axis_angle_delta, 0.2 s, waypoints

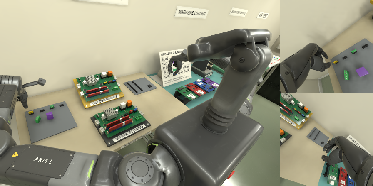R 413 -329 251, 0 0 -100, 100 0 0, 15, tips 15 32 125, 24 61 126, 6 62 125, -10 41 66, -22 39 59. L 665 403 83, 4 0 -100, -100 0 -4, 5, tips 15 -33 125, 16 -61 125, 7 -43 74, -10 -40 66, -21 -39 60. Camera -52 347 638, 58 -56 -59, -59 -79 16

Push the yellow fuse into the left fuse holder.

right position: 0.0 0.0 0.0; rotation: 0.98 0.13 -0.14 0.1; thumb: 0.0 -0.1 0.0; index: 0.1 0.0 0.0; middle: 0.0 0.0 0.0; ring: 0.0 0.0 0.0; little: 0.1 0.0 0.0
left position: 0.3 0.5 -1.8; rotation: 0.66 -0.75 0.06 0.3; gripper: 0.4; thumb: 0.0 0.0 0.0; index: -0.1 0.0 0.0; middle: 0.0 0.0 0.0; little: 0.0 0.0 0.0
